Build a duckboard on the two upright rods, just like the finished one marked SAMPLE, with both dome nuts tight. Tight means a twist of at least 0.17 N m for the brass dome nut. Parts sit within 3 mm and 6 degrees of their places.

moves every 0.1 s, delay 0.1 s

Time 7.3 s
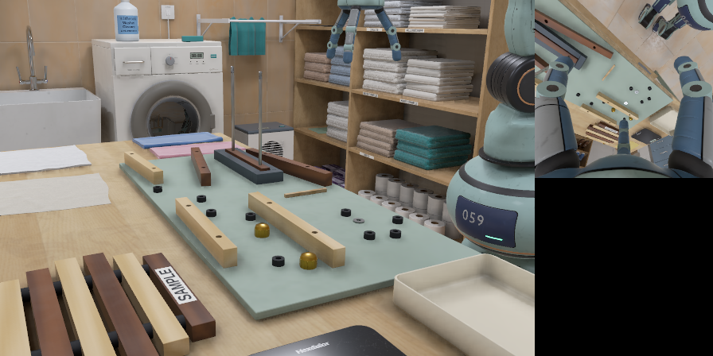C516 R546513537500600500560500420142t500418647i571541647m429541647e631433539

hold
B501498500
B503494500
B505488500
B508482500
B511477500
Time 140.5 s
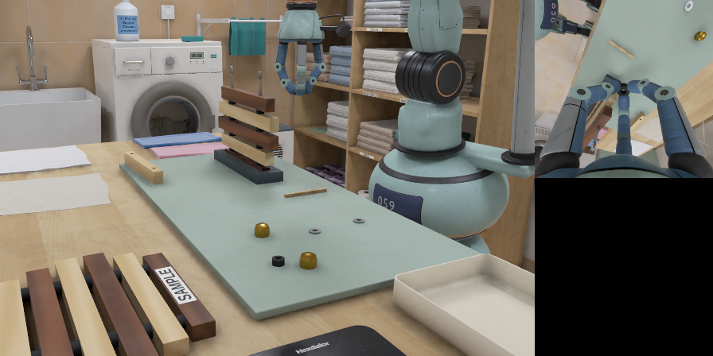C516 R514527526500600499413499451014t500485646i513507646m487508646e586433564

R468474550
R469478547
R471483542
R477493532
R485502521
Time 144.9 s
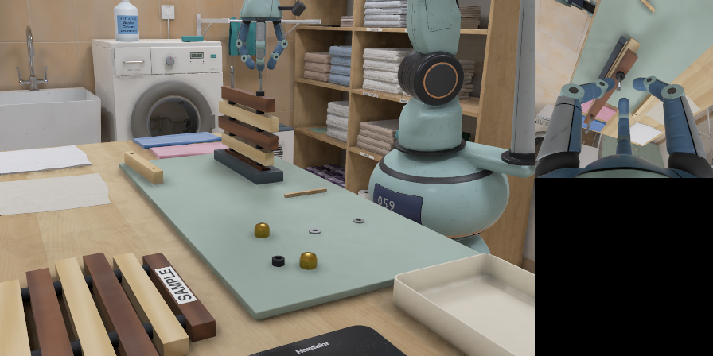C516 R496519550500600500413500451030t500477646i520512646m480511646e579434562

R502518439
R503521438
R503522438
R504522439
R504523439
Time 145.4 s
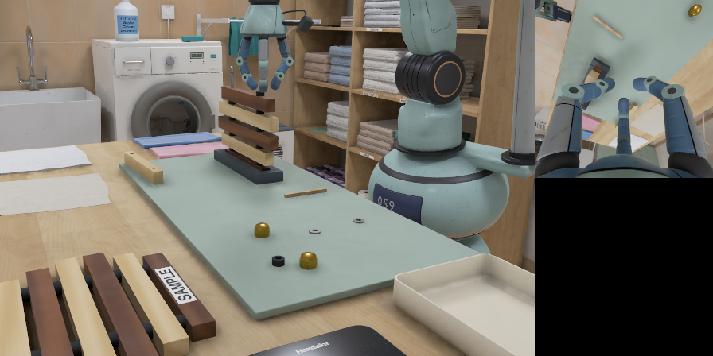C516 R498528518500600501413500451030t500477646i520512646m480511646e571437555

R504523440
R504523439
R505524440
R505525441
R505526441
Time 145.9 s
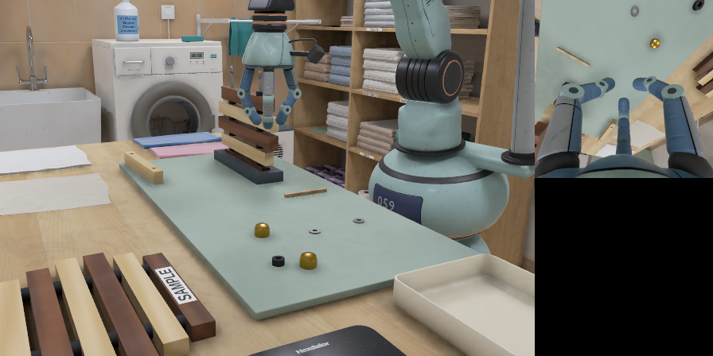C516 R500540485500600501413500451030t500477646i520512646m480511646e559445540

R504526441
R504527441
R504530441
R503532444
R501533450
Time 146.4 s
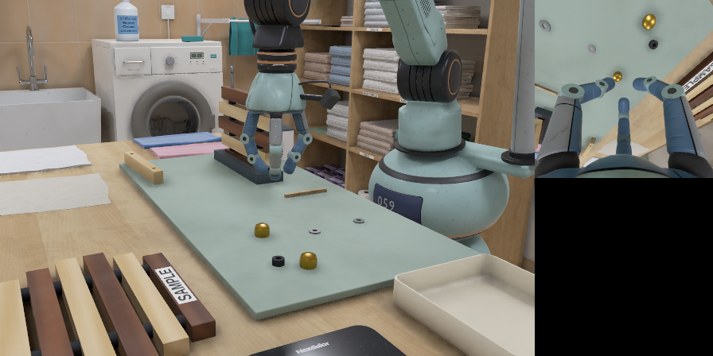C516 R503554453500600501413500451030t500477646i520512646m480511646e551461518

R501531463
R502528477
R501521489
R500514497
R500507500
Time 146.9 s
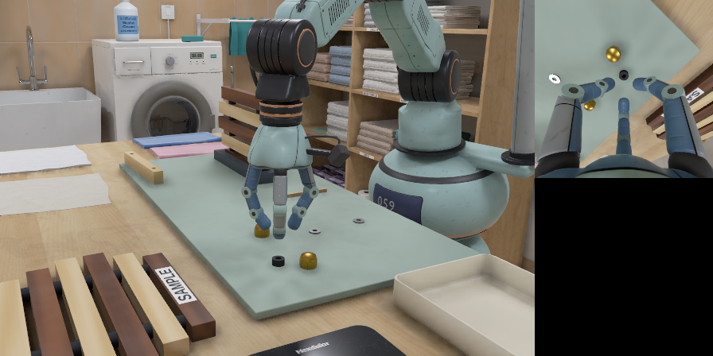C516 R504569436500600501413500451030t500477646i520512646m480511646e548477505

hold
hold
hold
hold
R499511501
R499520501
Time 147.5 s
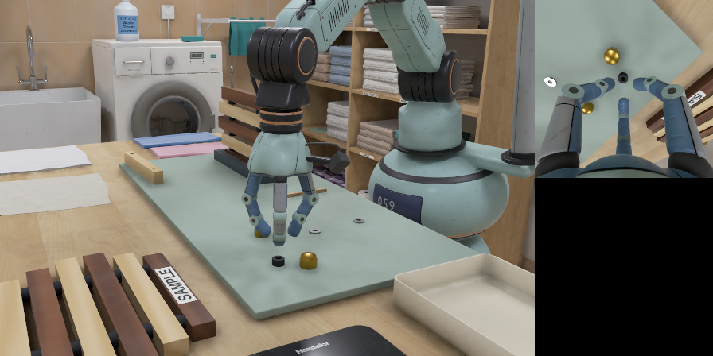C516 R504571436500600500413500451030t500477646i520512646m480511646e548477505

R500523500
R501519500
R500513500
R500507501
hold
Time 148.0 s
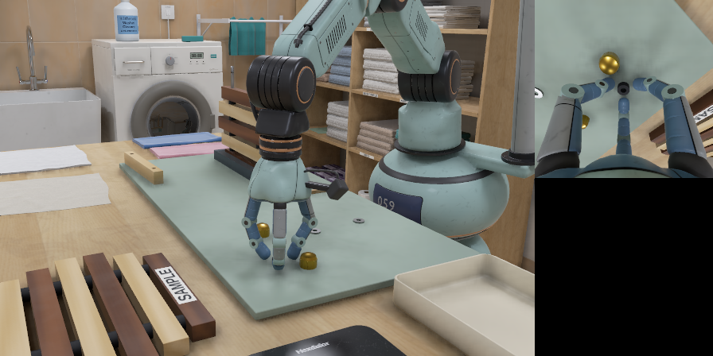C516 R504581436500600500413500451030t500477646i520512646m480511646e546481503

hold
Rt500504501i497498501m503498501
hold
Rt500505500i496497500m504498500
Rt500506500i495497500m505497500
Rt500506500i495497500m505497500
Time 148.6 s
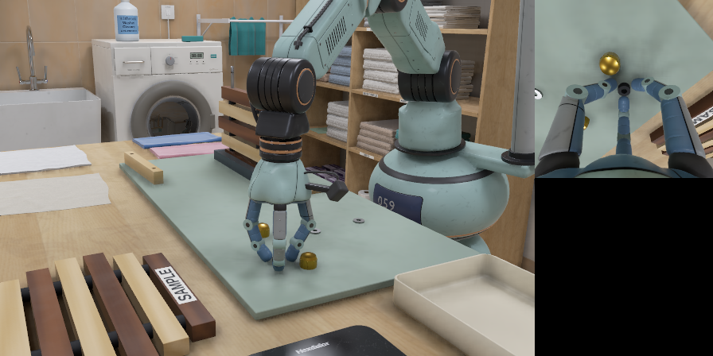C516 R504581436500600500413500451024t500481647i517510647m483510647e546481503

Rt500505500i495497500m505497500
Ri495497500m503498500
R500501500t500504498i495497497m505497497
R500491500t500507496i492495495m509495495
R500479503t500508496i491495494m510495494
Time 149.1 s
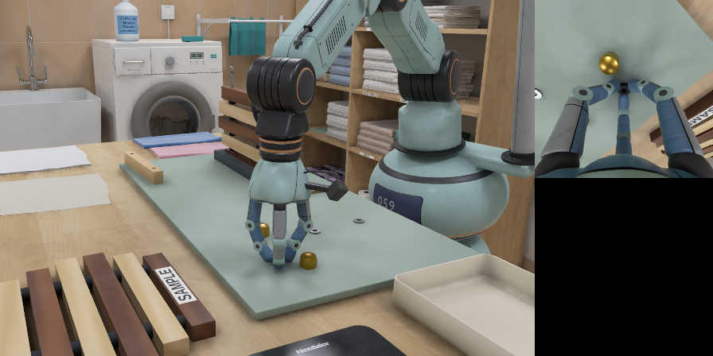C516 R504581436500600500413500451015t500485647i513508648m486508648e546481503

R498465512
R496459523
R494458535
R492460546
R491464553
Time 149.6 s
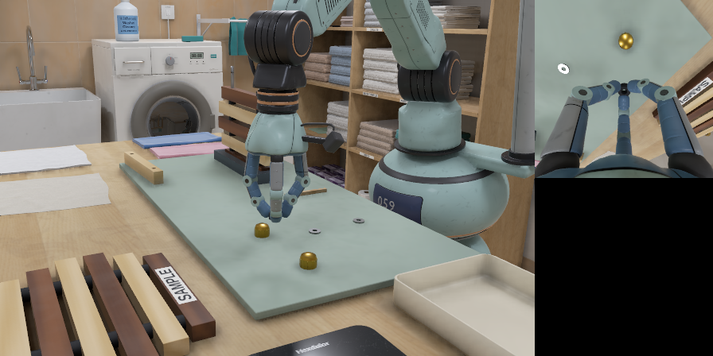C516 R502563446499600499413499451013t500486647i513507646m487508647e549468512

R490467557
R490470559
R490473560
R489475561
R489476561
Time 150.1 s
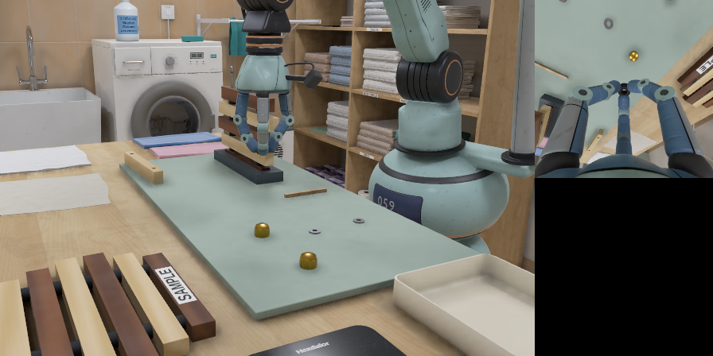C516 R497546476499600499413499451013t500486647i513507646m487508647e554450533

R489477561
R490477562i491497496m509494495
R490476562
R489476562
R488478563
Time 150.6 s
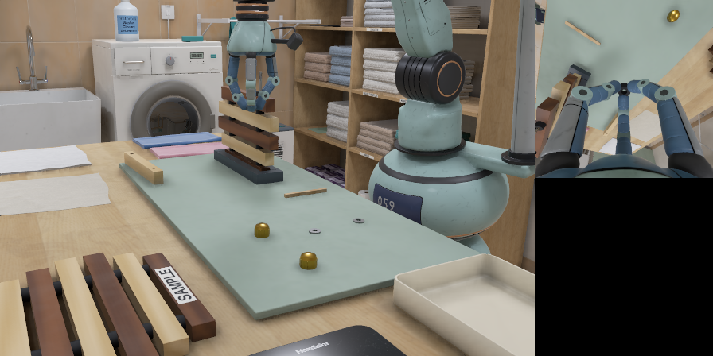C516 R491533509499600499413499451013t500486647i513508646m486507647e563440550

R488480563
R489482562
R490483562
R489484564
R489485565
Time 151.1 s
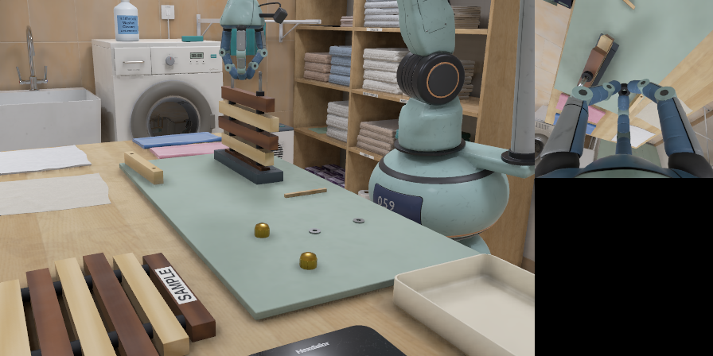C516 R486522543500600499413499451013t500486647i512508646m486507647e568437559

R489487563
R489488561
R489491559
R489495557
R492500544
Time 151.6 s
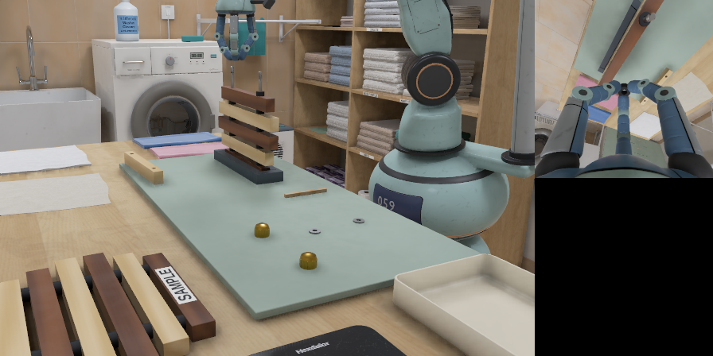C516 R480515576500600499413499451013t500486647i512508646m486507647e565438565

R494505530
R497510515m511495495
R499511504
R500507500
hold
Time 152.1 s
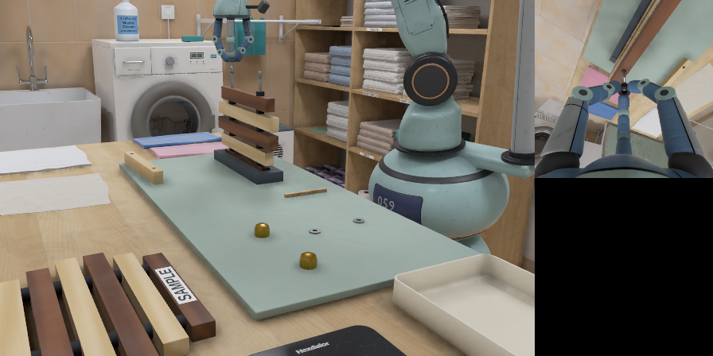C516 R477518590500600499413500451013t500486646i512508646m486508647e560439569

hold
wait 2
R500501499
R501502499
R501505500
R501508500
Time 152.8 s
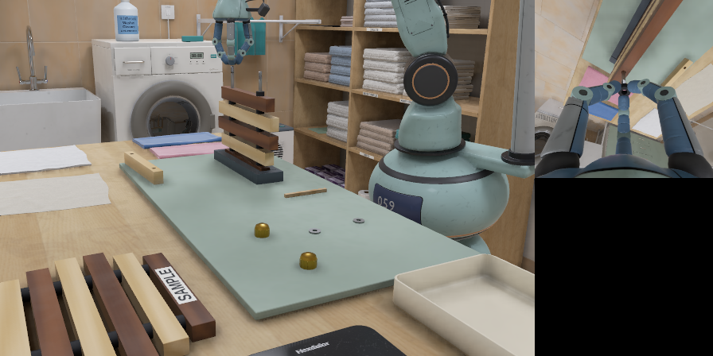C516 R478519590500600500413500451013t500486646i513508646m486508647e560439568

R500508500
R500505500
R500502500
hold
Rt499506497i492497497
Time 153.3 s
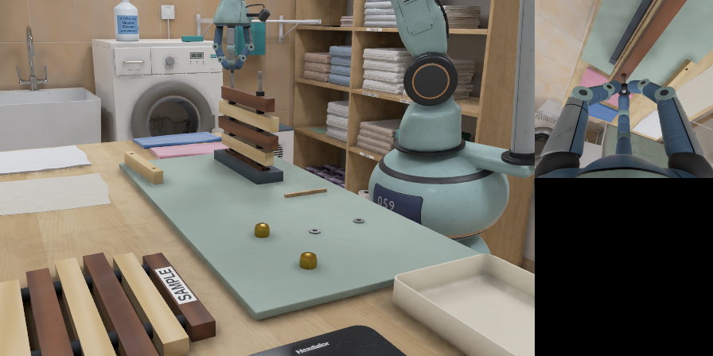C516 R478522590500600500413500451013t500486646i512508646m486508647e560439569

hold
R500502500
R500511500
R500520501
R500522501
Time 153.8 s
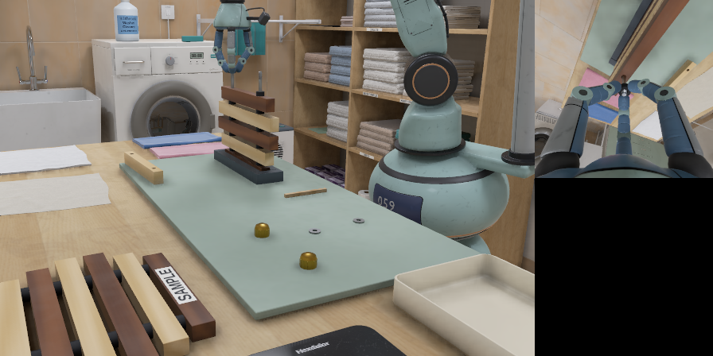C516 R478525590500600500413500451013t500487646i513508647m487508647e559439569

R500519500
R500514500
R500509500t500504498i494498497m508496496
Rt500501499i498499499m503498499
R500501499t500499500i501501500m499501500
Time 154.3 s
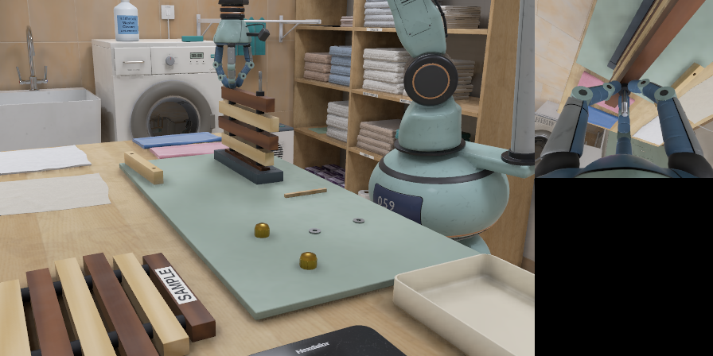C516 R478533590500600500413500451014t500486646i513508647m487508647e557440569

Rt500497500i503502500m497502500
Rt500495500i504503500m496503500
Rt500491500i507504500m493504500
Rt500493500i505502500
hold
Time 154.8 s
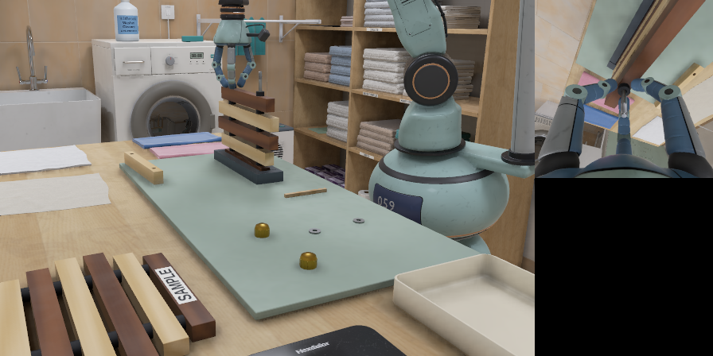C516 R478533590500600500413500451027t500478646i519511647m481511647e557440569

Rt500499500
hold
hold
R500486500m500499500
R500470500
R499459499m501499500
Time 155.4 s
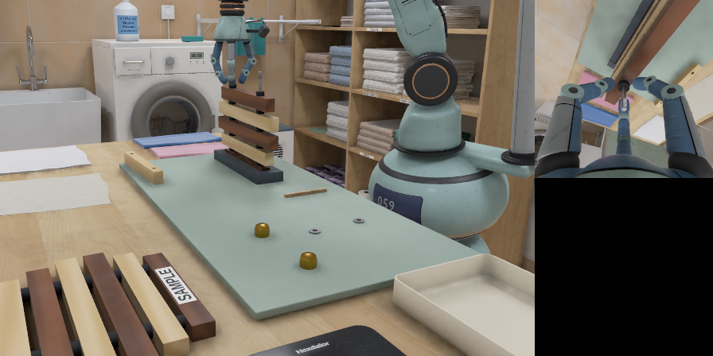C516 R478529590500600500413500451032t500476646i520512647m478512647e557440569

R495458497t500494500i505503500m496503500
R481471491
R466491483
R455511477500499499500
R451525474
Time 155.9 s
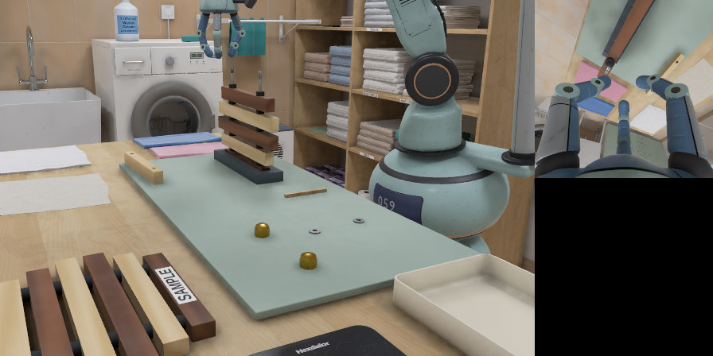C516 R468515585500600500413500451042t500470646i525514647m475515647e555441569

R452533474
R453537474500499501500
R455540475
R458542477
R460545479499499501500
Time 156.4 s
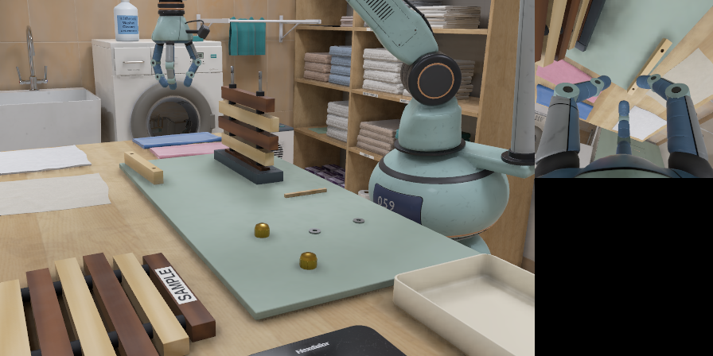C516 R442534571501600501414501450043t500470646i525514647m475515647e530458567

R463547481
R468548483
R474548485500499501500
R482543490
R490535496
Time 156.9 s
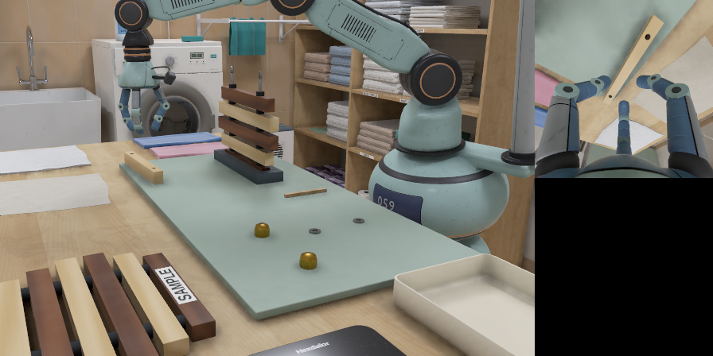C516 R426559562501600500415501448043t500470646i525514647m475515647e512481564

R496524500
R499516501
R500507500
hold
hold
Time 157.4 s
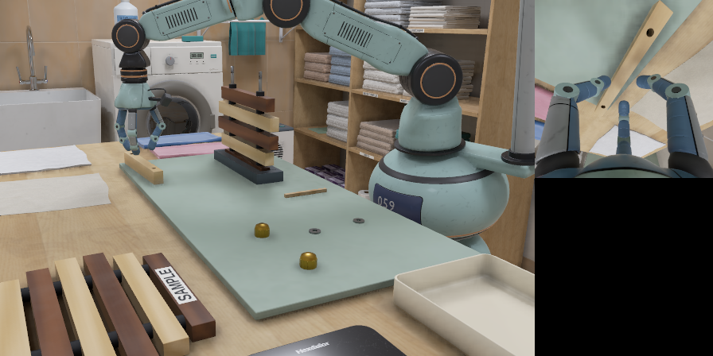C516 R424568561500600500415500448043t500470646i525514647m475515647e509487563

hold
hold
R500511500
R500522499
R500525499
R500520500
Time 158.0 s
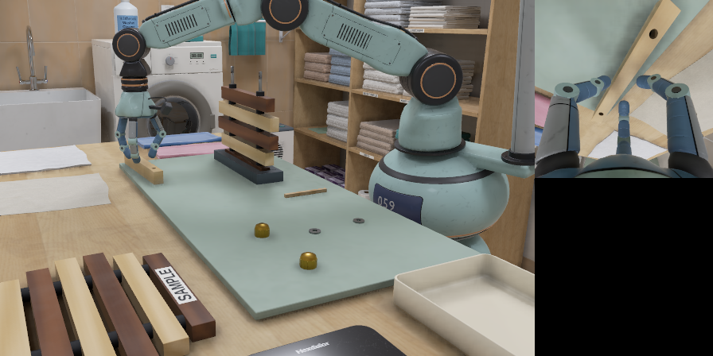C516 R424574561500600500415500448043t500470646i525514647m475515647e508489563

R501514500
R501509500
R500504500
hold
hold
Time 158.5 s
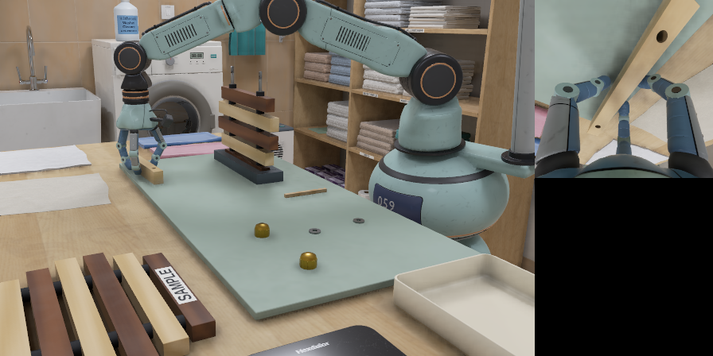C516 R424580561500600500415500448043t500470646i525514647m475515647e507491563

Rt500510500i495497500m505497500
hold
Rt500505500i495497500m505497500
Rt500499500i499500500m505497500
Rt500502499i498498499m502498499
Rt500516493i483490491m516490491
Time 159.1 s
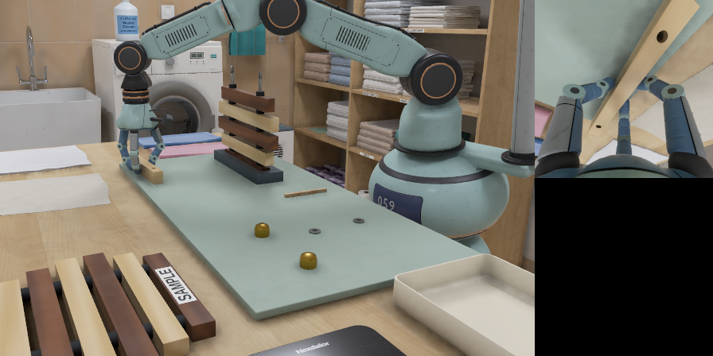C516 R424580561500600500415500448032t500476647i521513647m479513647e507491563

Rt500527486i469482479m529482479
Rt500533480i466478472m534478472
Rt500533480i480480482m521480481
R500494500t500529483i489482489m513481488
R500484501t500528484i492482491m510482490
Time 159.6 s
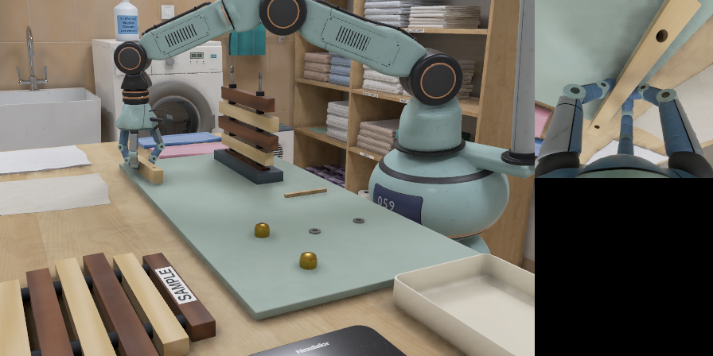C516 R424580561500600500415500448014t500478646i505510640m494510641e507491563

R504472502t500526486i494482493m508482492
R511462503500501500500t500524487i488486489m513486489
R521457504t500523488i488487490m511487490
R529456504501501499500t500522489i490487491m510487491
R535456505501501498500t500521490i491488492m509488492
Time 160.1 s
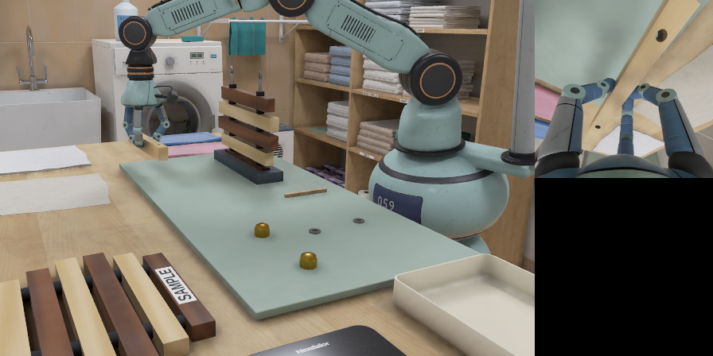C516 R429564562500600500414500449014t500478646i506510641m494510641e513479563

R538457506501502498500m508488492
R540458506501502498500t500520491i492488493m508488493
R540459506501502498500i493489493m507489493
R540460506500502497500i493489494
R541461506500502497500t500519491i494489494m506489494
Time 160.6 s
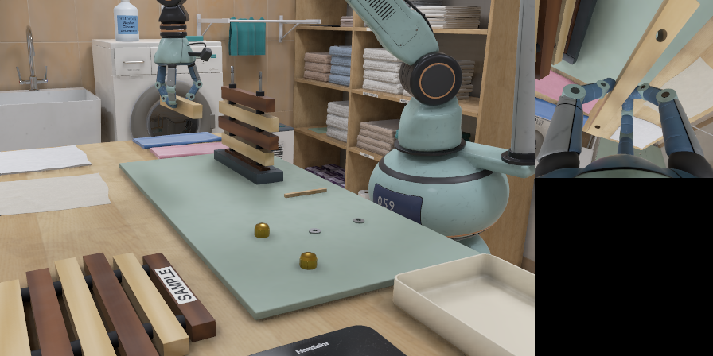C516 R449541565501600502413502451014t500478647i506510641m494510641e532456563

R543461506501502498500i494490495
R545462505501502498500t500518492i495490495m505490495
R544465505501502497500
R542468507
R536476507
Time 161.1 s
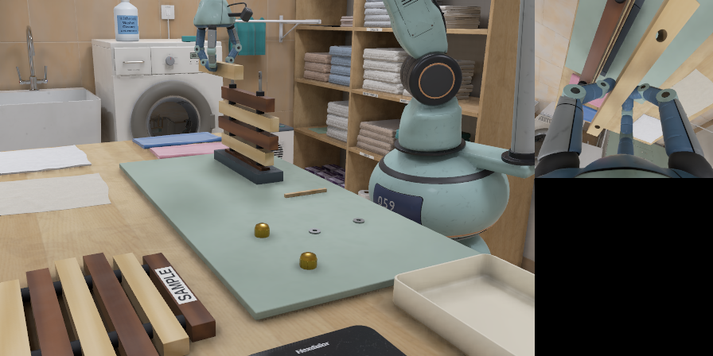C516 R472521569504600503411505455015t500478647i506510641m494510641e555441564

R527488505t500517492
R516499503
R506506502i496491496m504491496
R501507501
R499504500
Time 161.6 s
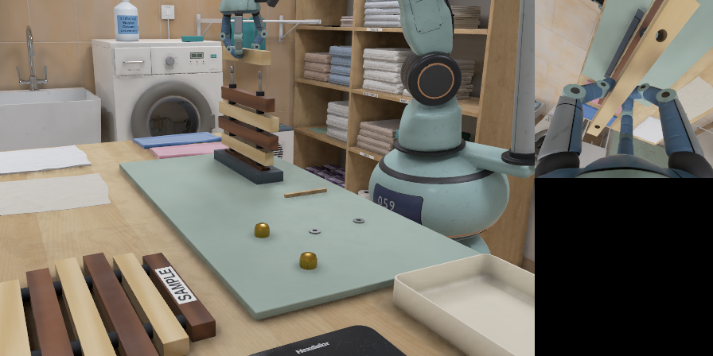C516 R485516571505600503411506455015t500478647i506510641m494510641e567437563

hold
R500500500
hold
hold
R501501500
R501503500
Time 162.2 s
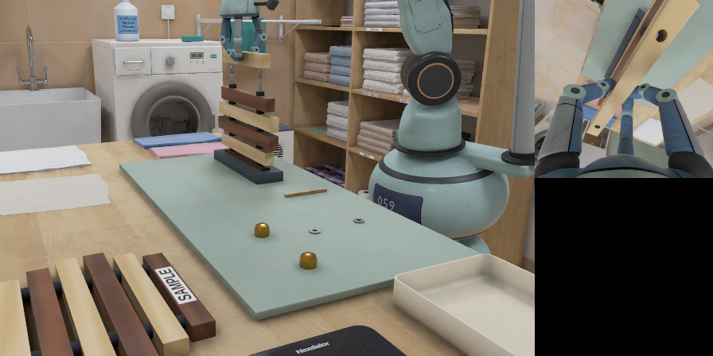C516 R485517571506600503411506455015t500478647i506510641m494510641e566437564

R501506500
R501508501
R500508501
R500505500
hold
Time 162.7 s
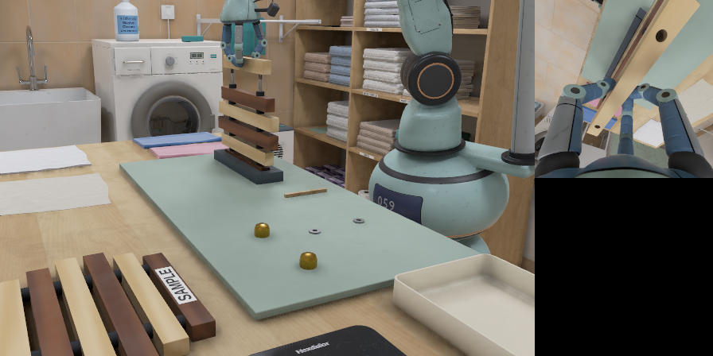C516 R485521572506600503411506455015t500478647i506510641m494510641e566437564

R500501500
hold
R500500500
R500500500
R501507500
R501514500
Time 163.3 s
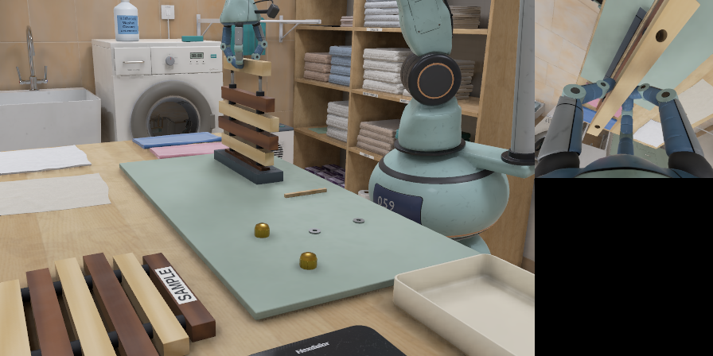C516 R485521571506600503411506455015t500478647i506510641m494510641e566437564

R500516500
R500515500
R500512500
R500508500
hold
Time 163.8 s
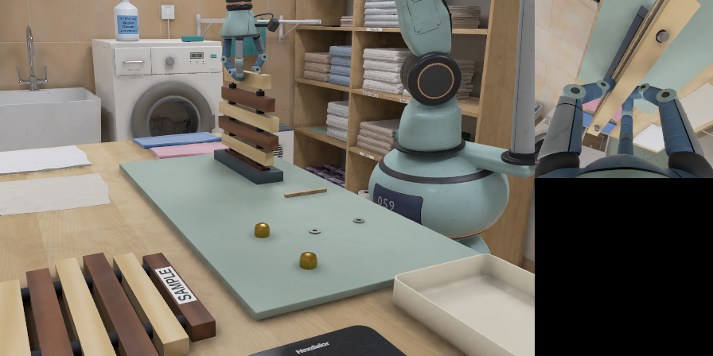C516 R485529571506600503411506455015t500478647i506510641m494510641e564438564

hold
hold
R500500500t500513495i497495498m503495498
Rt500496502i512503506m488503506
Rt500470507i534515511m467515511
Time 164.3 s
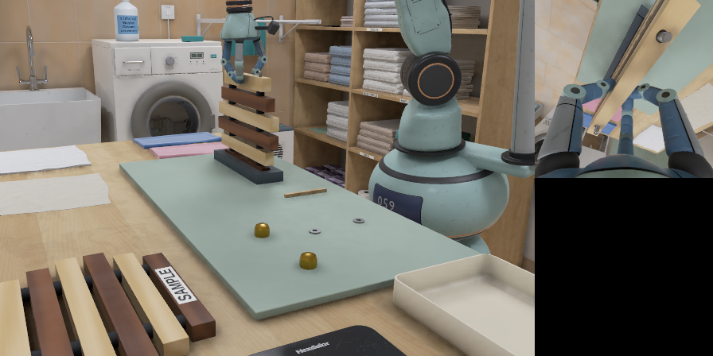C516 R485530571506600503411506455016t500478647i506511642m493511642e563438564

Rt500456504i557529506m451524508
Rt500455499i551525500m455522501
Rt500471495i534516494m467516495
Rt500482494m479510494
Rt500490496
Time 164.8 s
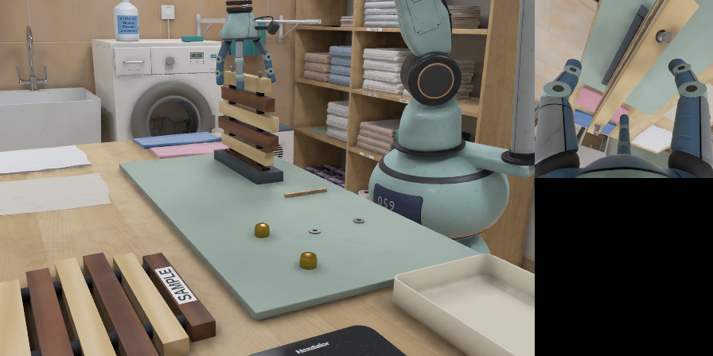C516 R485530571506600503411506455135t500424649i567539648m437537649e563438564

Rt500494498
hold
R500498500t500502500i499500500m500499500
R500488500m501499500
R502477498t500507500i495497500m506497500
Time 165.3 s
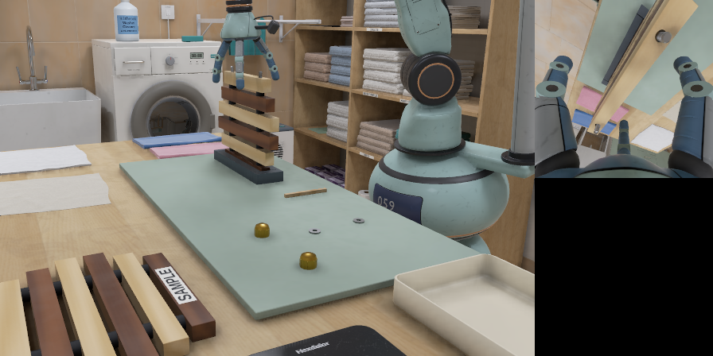C516 R485529571506600503411506455142t500418647i570540647m429541646e564438564

R509475486t500512500i490494500m511494500
R518479471t500511500i490494500m510494500
R528487457t500509500i491495500m510494500
R534494448499500500500t500506500i491495500m510494500
R536499445t500505500i491494500m510494500
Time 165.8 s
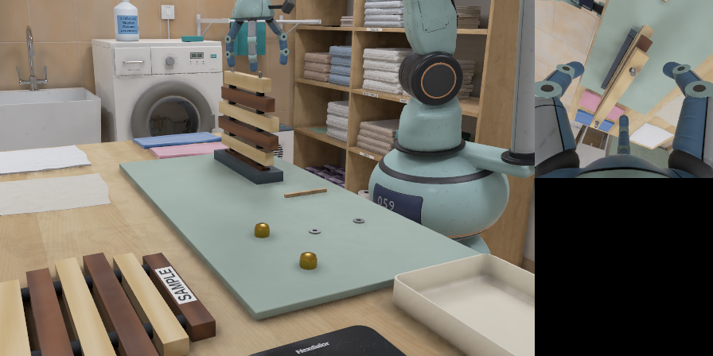C516 R495518557505600503411506455116t500433647i557533647m443533647e574435562

R535503445499499501500t500505500i491494500m510494500
R534508445t500507500i491494500m510494500
R535513444498499500500t500508500i490495500m510494500
R533517445498499500500t500509500i490495499m510494497
R533520445498499501500t500509500i490494494m510494492
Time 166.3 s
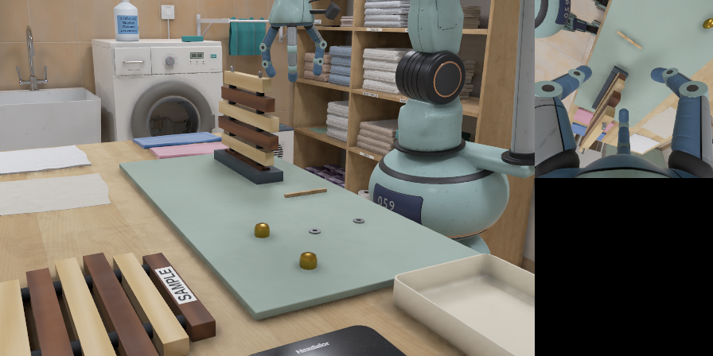C516 R514522527503600503412504454086t500443647i543525647m459524647e585434563

R533524446t500509500i490494490m511494488
R533528448498499500500t500509499i489494487m510494489
R530533452498499500500t500512492i490494491m510495493
R528538454t500512489i491495495m507496497
R525543458498499500500t500512488i497498499
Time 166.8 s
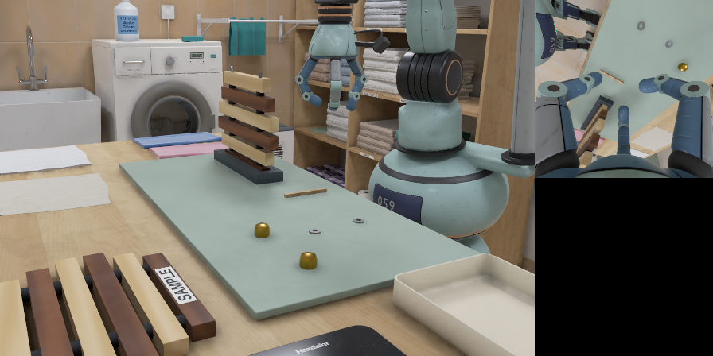C516 R531537500501600502412502452049t500460642i526515633m475514633e581434559

R522547463498499501500t500510493i496498500
R517552472t500508496m501499500
R512554480t500506499i498499500
R507548488t500499502i493496497m507496497
R503538495t500495502i499500500m500500501
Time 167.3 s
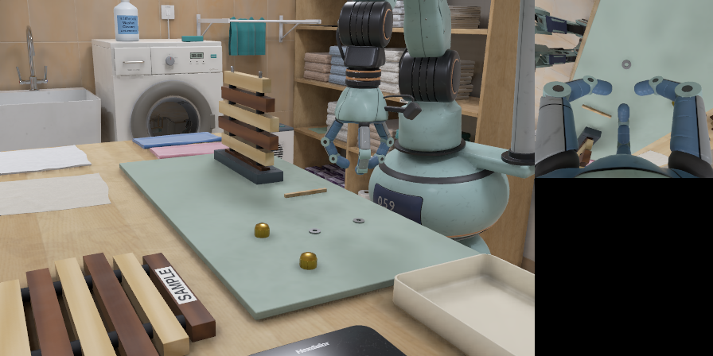C516 R541563484500600501413501451034t500474633i521512633m479512632e571440541

R501526499t500505498i498499499m502499499
R501516500t500504498i503502501m497502501
R500508500
Ri502501501
R500500500
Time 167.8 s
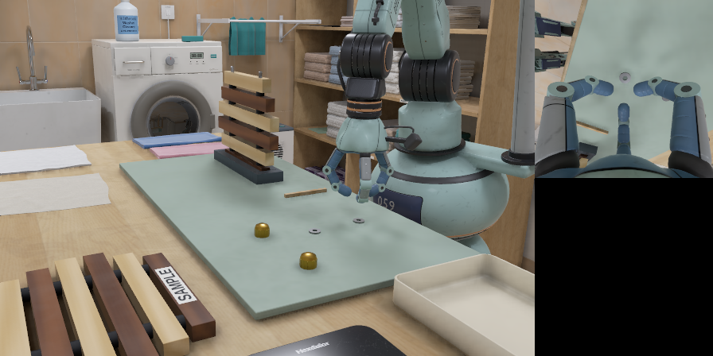C516 R541574483500600500413501451032t500476632i520512632m479512632e567445533

hold
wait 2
R500510499
R500520498500499501500
R500524498
R500521498
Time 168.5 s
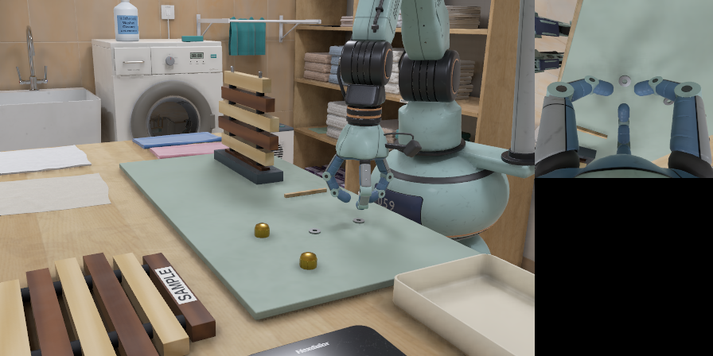C516 R541578483500600500413500451033t500476632i521512633m479512632e565447530

R500515499
R500509500
hold
hold
Rt500505500i496498500m504498500
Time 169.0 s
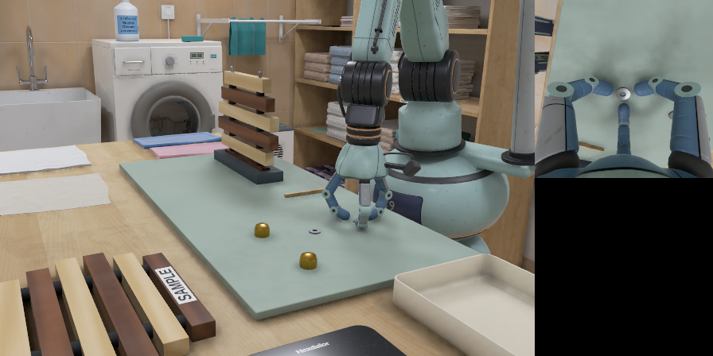C516 R541585482499600500413500451032t500476632i521512632m479512632e563450526

hold
Rt500505500i496498500
Rt500503500i496498500m504498500
Rt500503500i496498500m504498500
Rt500503500i496498500m504498500
